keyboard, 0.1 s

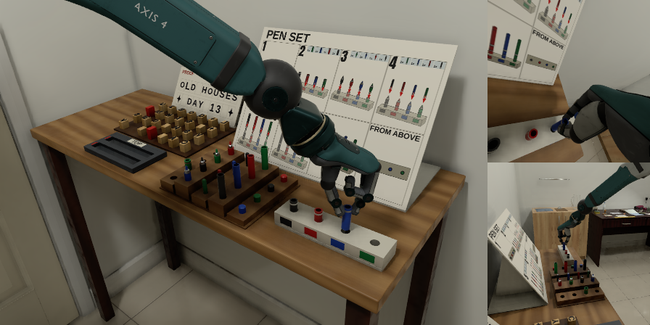R 138 384 526, 0 100 0, 100 0 4, 1, tips 15 35 124, 16 58 126, 6 45 63. Camera 1257, -3 48 87, 100 7 0

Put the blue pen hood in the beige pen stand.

> f1 x1
